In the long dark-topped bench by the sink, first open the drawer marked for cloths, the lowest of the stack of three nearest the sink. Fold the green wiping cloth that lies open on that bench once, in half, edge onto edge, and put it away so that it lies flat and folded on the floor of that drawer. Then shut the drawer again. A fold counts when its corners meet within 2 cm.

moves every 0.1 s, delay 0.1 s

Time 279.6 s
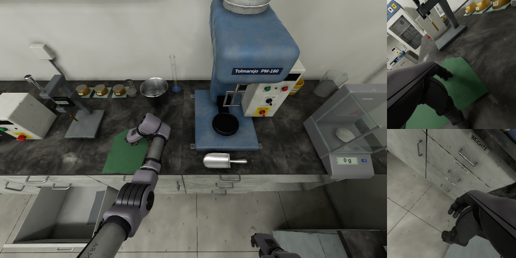C557 R568704227499590457500543590041t515519624i523575625m505575625r489540566l473538559e556635148 L427684352500600499600500495096t515513623i526396625m505394626r489460566l473462560e456625270 E500557

hold
Lm500502500
hold
L500499499500500500500t500496501i500502500
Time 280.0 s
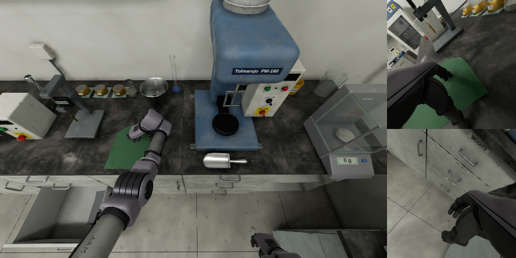C557 R568704227499590457500543590041t515519624i523575625m505575625r489540566l473538559e556635148 L429684356500600499600500494096t515513623i526396625m505394626r489460566l473462560e456618275 E500557

L496490492500501499500t500492502i500505501m500505500
L492481485500502499500t500490501i499507500m500507500
L489482483500507499500t500489501i499506499m500509500
L490486487500514500500t500491500i500505498m500510500
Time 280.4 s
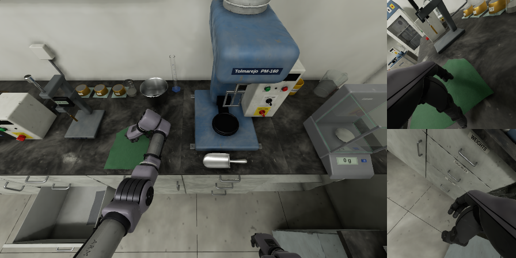C557 R568704227499590457500543590041t515519624i523575625m505575625r489540566l473538559e556635148 L427680353501600500600499493089t515506624i525403627m505399625r489460566l473462560e456625270 E500557

L492492491500517500500i499506499m500510500
L492494493500518500500t500497499i499508500m500510500
L492495493500519500500t500495500i499509500m500510500
L492495494500518500500t500491500i500505500m500505500
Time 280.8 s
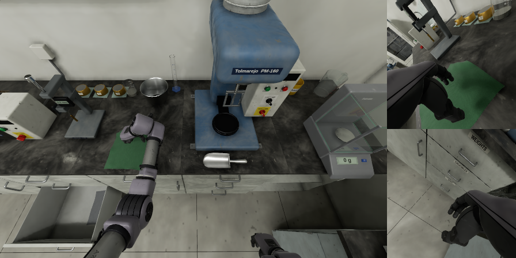C557 R568704227499590457500543590041t515519624i523575625m505575625r489540566l473538559e556635148 L423676349501600500596499471069t515496625i524412625m505412625r489460566l473462560e454635260 E500557

L493495494500518500500t500491500i500505500m500505500
L493494494500518500500t500498500i500503500
L493495494500518500500t501486498i499511499m500511498r500500498l500500498
L492495494500518500500t500499500i500502500m500502500r500501500l500500499
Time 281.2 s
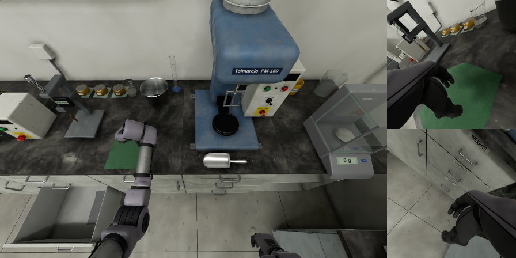C557 R568704227499590457500543590041t515519624i523575625m505575625r489540566l473538559e556635148 L420673346501600499585499447053t515488625i524419625m505420625r489460566l473462560e451641253 E500557

L492495494500518500500t500496500i500502500m500501500r500501500
L492495494501518500500t499504501i500496501m500496501r500500501l500500501
L492495494501518499500t500502500i500498500
L493495493500518499500
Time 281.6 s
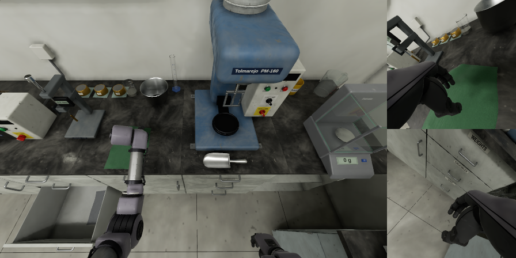C557 R568704227499590457500543590041t515519624i523575625m505575625r489540566l473538559e556635148 L417671344500600500567499426045t515483625i523423625m505423625r489461566l473462559e446644248 E500557

L494496495500519500500
L495498496500518500500
L497499498500518500500
L499500499500518499500
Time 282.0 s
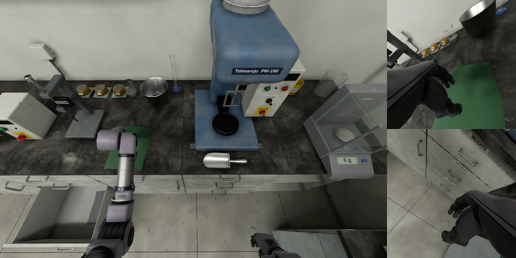C557 R568704227499590457500543590041t515519624i523575625m505575625r489540566l473538559e556635148 L415670342501600500548499412048t515485625i523421625m505421625r489460566l473462559e438647244 E500557

L500501500500518499500
L500502500500518500500
L500502500501518500500
L499501500501517500500
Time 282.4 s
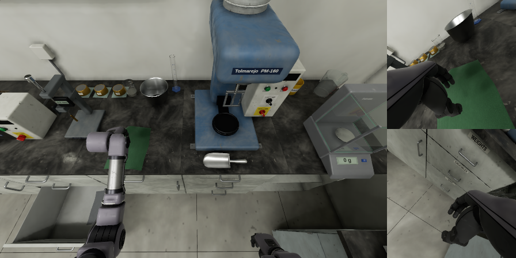C557 R568704227499590457500543590041t515519624i523575625m505575625r489540566l473538559e556635148 L414670341501600499520499402048t515485624i523421625m505421625r489460566l473462559e432647242 E500557

L499501500500515499500
L500501500500512499500
L500501500500507500500
hold
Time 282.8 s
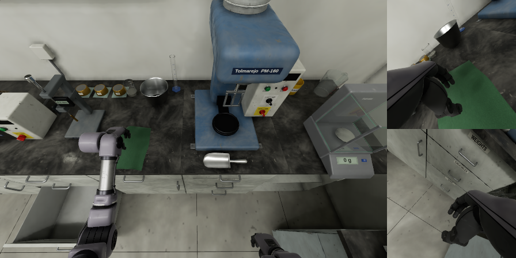C557 R568704227499590457500543590041t515519624i523575625m505575625r489540566l473538559e556635148 L414671341501600500498500400048t515485624i523421625m505421625r489460566l473462559e426646241 E500557

hold
hold
L498514501
L497528501
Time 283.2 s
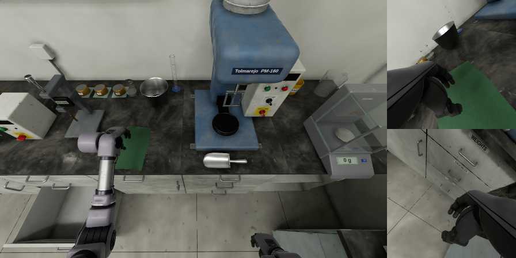C557 R568704227499590457500543590041t515519624i523575625m505575625r489540566l473538559e556635148 L414671341501600500496500400048t515485624i523421625m505421625r489460566l473462559e425646241 E500557

L498531500501501500500
L499524499
L499515500
hold
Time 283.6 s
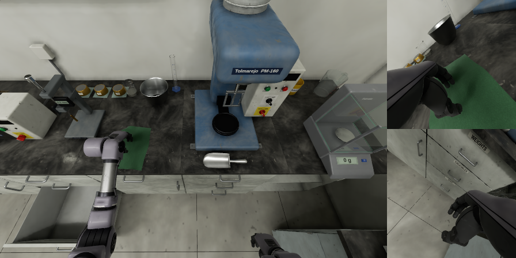C557 R568704227499590457500543590041t515519624i523575625m505575625r489540566l473538559e556635148 L413682341501600500495500400048t515485624i523421625m505421625r489460566l473462559e426647239 E500557

hold
hold
hold
L500502500
L500503500
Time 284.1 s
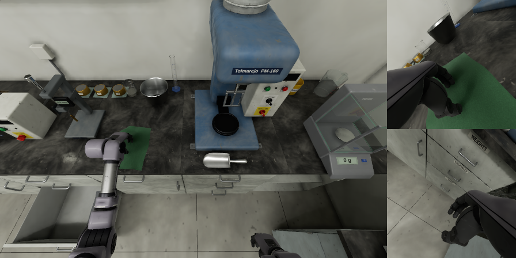C557 R568704227499590457500543590041t515519624i523575625m505575625r489540566l473538559e556635148 L413683341501600501495501400048t515485624i523421625m505421625r489460566l473462559e426647239 E500557

L500504500
L500504500
L500505499
hold
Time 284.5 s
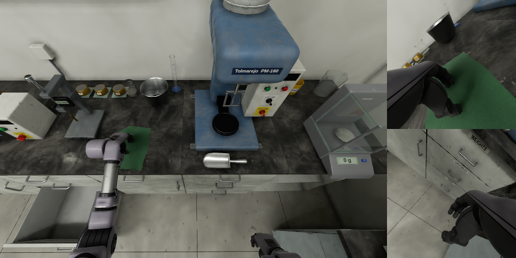C557 R568704227499590457500543590041t515519624i523575625m505575625r489540566l473538559e556635148 L413684342501600501495501400049t515486624i523421625m505422625r489460566l473462559e426647239 E500557

hold
Lm500499500
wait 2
L500505499499500500500t499498500m500499500
L500504499498500500500
L500504499498498500500m500498501
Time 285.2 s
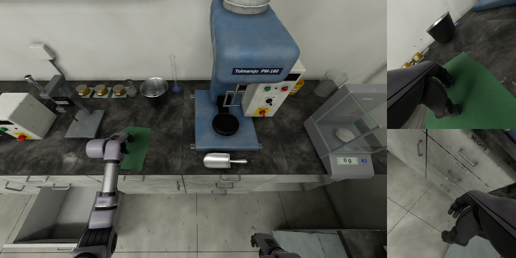C557 R568704227499590457500543590041t515519624i523575625m505575625r489540566l473538559e556635148 L413684342500600500495500400049t515485624i523422625m505422625r489460566l473462559e426647239 E500557

L500504499499494500500
L500504500499490500500t500501500
L500504502499485500500
L500504503498483500500t501501500i500499501
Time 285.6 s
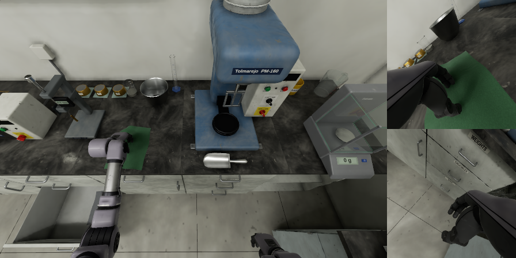C557 R568704227499590457500543590041t515519624i523575625m505575625r489540566l473538559e556635148 L413684342501600499505499400048t514485624i523422625m505422625r489460566l473462559e428647240 E500557

L501504502498482500500
L500505502499481501500
L500505501499481501500i500497500m500498501
L500505500499482500500
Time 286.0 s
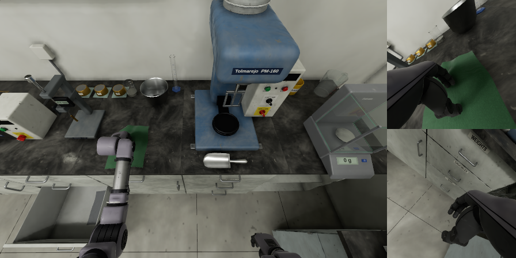C557 R568704227499590457500543590041t515519624i523575625m505575625r489540566l473538559e556635148 L413684344501600500531500405048t515485624i523423626m505421625r489460566l473462559e434647242 E500557

L500504499498482500500
L500504498498481500500
L500505498498481500500i500498500
L501505497499481500500
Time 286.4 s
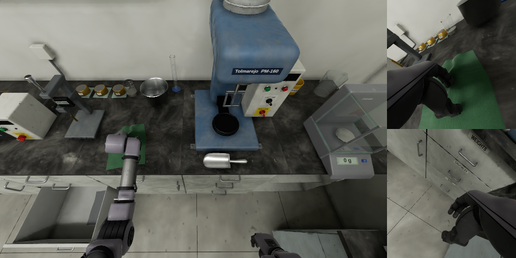C557 R568704227499590457500543590041t515519624i523575625m505575625r489540566l473538559e556635148 L413684344501600499554499416050t515485624i523421625m505420625r489460566l473462559e439646244 E500557

L500505496499481500500
L500504495499481500500i500499500m500500501
L501504495498481499500
L501505494499481499500
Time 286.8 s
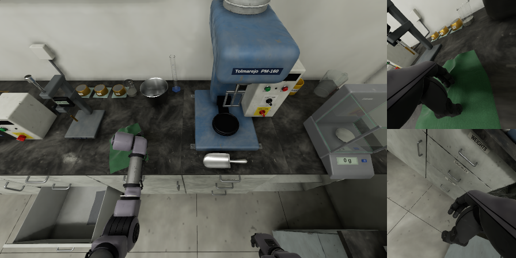C557 R568704227499590457500543590041t515519624i523575625m505575625r489540566l473538559e556635148 L413684344500600500575500433050t515485624i523420625m505420625r489460566l473462559e443645247 E500557

L501505493499481499500i500501500
L501505492499481499500m500500501
L501505492498481499500m500500501
L500505491498481500500i500501500m500500501
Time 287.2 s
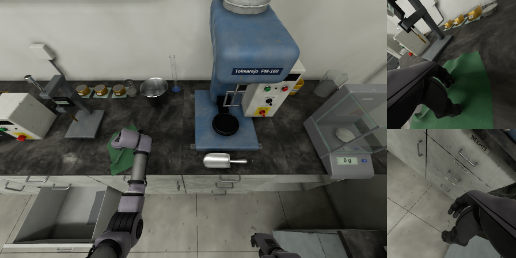C557 R568704227499590457500543590041t515519624i523575625m505575625r489540566l473538559e556635148 L413684342501600500589499455049t515485624i523421625m505421625r489460566l473462559e446644249 E500557

L501505490499481499500
L501505489499481499500
L501505488499482499500
L501505488499482499500
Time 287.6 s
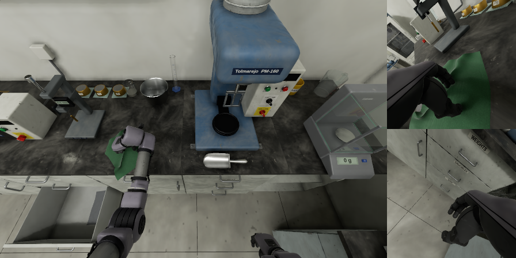C557 R568704227499590457500543590041t515519624i523575625m505575625r489540566l473538559e556635148 L413684339501600500598499481049t515485624i523422625m505422625r489460566l473462559e448642252 E500557

L501505487499481499500
L501505486499481499500
L501505485499482499500
L501504485499482499500
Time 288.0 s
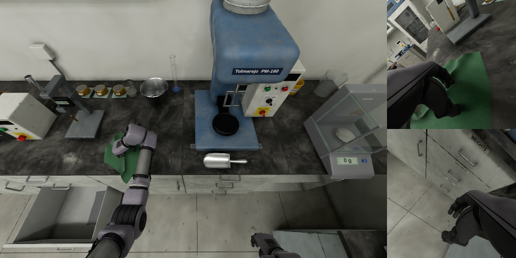C557 R568704227499590457500543590041t515519624i523575625m505575625r489540566l473538559e556635148 L413684335501600501600499506048t515485624i523422625m505422625r489460566l473462559e449640254 E500557

L501504484499482499500m500498501
L501505483499486499500
L501505483
L501504482i500499500
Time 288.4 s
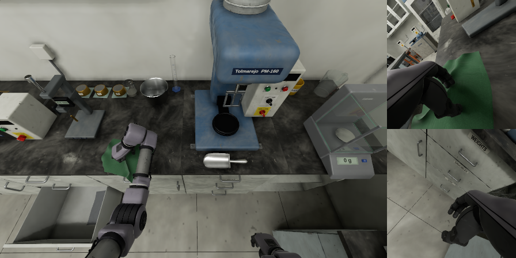C557 R568704227499590457500543590041t515519624i523575625m505575625r489540566l473538559e556635148 L413684329500600500596499527048t515485624i523422625m505422625r489460566l473462559e449640255 E500557

L502504480m500497501
L501505480
L501504480
L501504481
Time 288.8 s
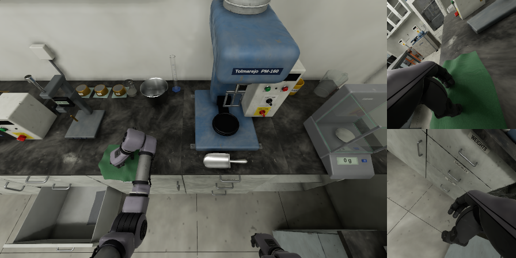C557 R568704227499590457500543590041t515519624i523575625m505575625r489540566l473538559e556635148 L413684322500600500596500528049t515485624i523421625m505422625r489460566l473462559e450644249 E500557

L501504484
L501504489
hold
hold
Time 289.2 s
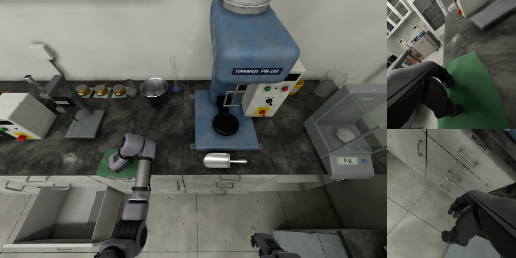C557 R568704227499590457500543590041t515519624i523575625m505575625r489540566l473538559e556635148 L413684317500600500596500528049t515485624i523421625m505421625r489460566l473462559e450646244 E500557

hold
hold
hold
hold
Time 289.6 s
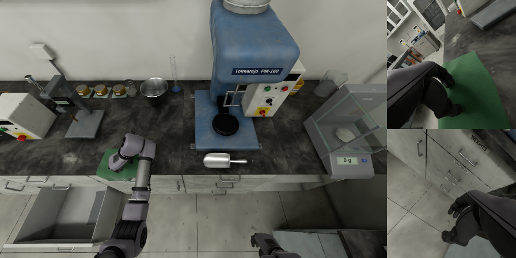C557 R568704227499590457500543590041t515519624i523575625m505575625r489540566l473538559e556635148 L413684317500600500596500528049t515485624i523421625m505421625r489460566l473462559e450647244 E500557

hold
hold
hold
hold
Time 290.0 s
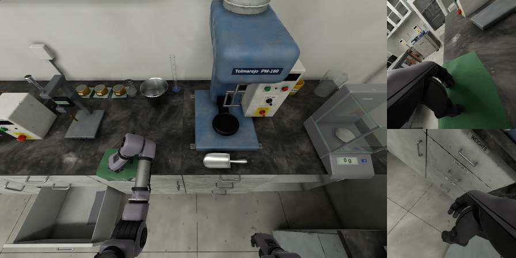C557 R568704227499590457500543590041t515519624i523575625m505575625r489540566l473538559e556635148 L413684317500600500596500528049t515485624i523421625m505421625r489460566l473462559e450647244 E500557

hold
hold
hold
hold
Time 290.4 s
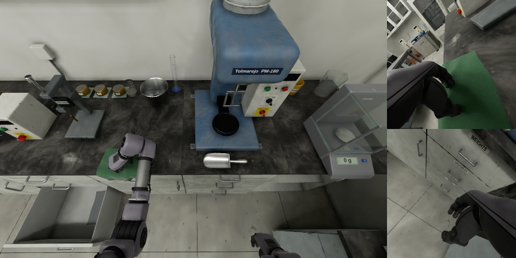C557 R568704227499590457500543590041t515519624i523575625m505575625r489540566l473538559e556635148 L413684317500600500596500528049t515485624i523421625m505421625r489460566l473462559e450647244 E500557

hold
hold
Li500501500
Lm500497502
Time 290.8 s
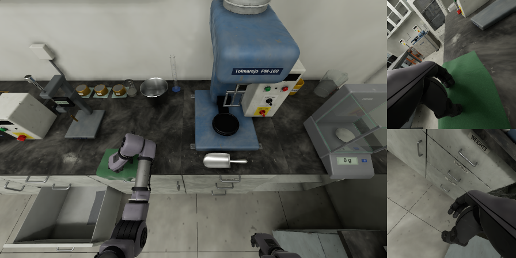C557 R568704227499590457500543590041t515519624i523575625m505575625r489540566l473538559e556635148 L413684317500600500596500528049t515485624i523422625m505421625r489460566l473462559e450647244 E500557

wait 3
Lm500497501
Li500499500
L500505498500499499500
L498505497500496499500
L495505497500493499500
L494504497500492499500
L493504497500491499500
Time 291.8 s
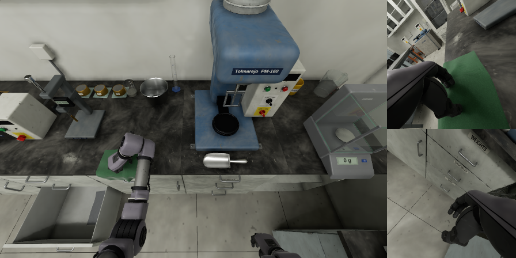C557 R568704227499590457500543590041t515519624i523575625m505575625r489540566l473538559e556635148 L412684317500600500595500532048t515485624i523422625m505422625r489460566l473462559e449646245 E500557

L493504497500492499500
L493504497500492499500
L493504497500492499500
L493504497500491499500m500495501
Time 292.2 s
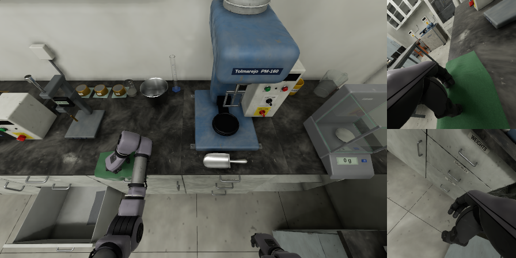C557 R568704227499590457500543590041t515519624i523575625m505575625r489540566l473538559e556635148 L409684316501600500590499543048t515485624i523422625m505422625r489460566l473462559e446645247 E500557

L492504497500491499500m500495502
L493504497500492499500
L493505497500492499500
L495505497500493499500
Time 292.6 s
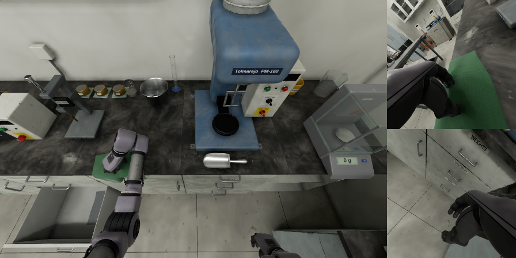C557 R568704227499590457500543590041t515519624i523575625m505575625r489540566l473538559e556635148 L406684316501600500584499554049t515485624i523422625m505422625r489460566l473462559e443643250 E500557

L497505498i500498501
L499505498m500495502
hold
Li500498500m500495501
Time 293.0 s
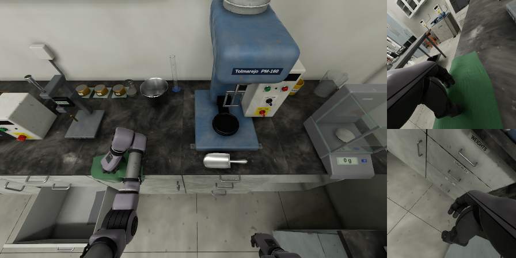C557 R568704227499590457500543590041t515519624i523575625m505575625r489540566l473538559e556635148 L405684316501600500581500559049t515485624i523422626m505421626r489460566l473462559e442642251 E500557

hold
hold
hold
hold
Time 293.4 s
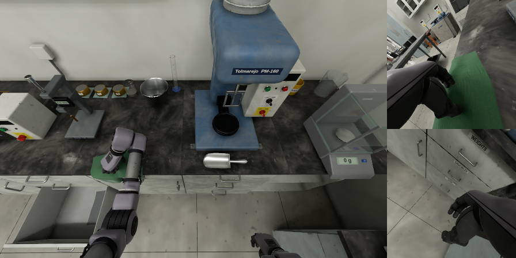C557 R568704227499590457500543590041t515519624i523575625m505575625r489540566l473538559e556635148 L404684316501600500581500559049t515485624i523421626m505420625r489460566l473462559e442642251 E500557

hold
Lm500497501
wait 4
L501504500500501499500i500499500
L501504506501502499500
L500504513501504499500m500498501
L501504521501506499500
